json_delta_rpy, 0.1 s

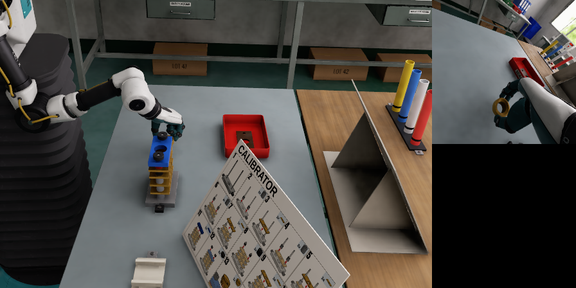R 463 -166 855, 0 0 -100, 83 56 0, 37, tips 15 20 124, 24 71 125, 6 72 125, -10 41 57, -21 41 52. Base. Camera 498 -1347 1683, 8 81 -58, 100 -8 3

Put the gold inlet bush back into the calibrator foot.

{"arm": {"position": {"x": 0.5, "y": -0.7, "z": 12.2}, "grip": 0.23, "thumb": {"thumb_x": 0.0, "thumb_y": 2.0, "thumb_z": -1.0}}}
